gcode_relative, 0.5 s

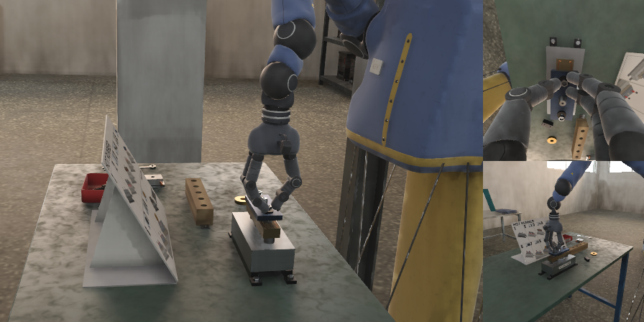R 633 276 156, 0 0 -100, 98 -19 0, 9, tips 0 -16 177, 15 15 178, -15 15 178. Base. Camera 1184 1355 604, -39 -88 -29, -92 39 5

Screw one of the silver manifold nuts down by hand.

G91 G1 X0.0 Y1.0 Z-0.4 A0.0 B0.1 C-9.1 S0.4
M100 (thumb) 0.0 0.3 0.1
M100 (index) 0.0 -6.7 -0.9
M100 (middle) 0.0 -7.4 0.1
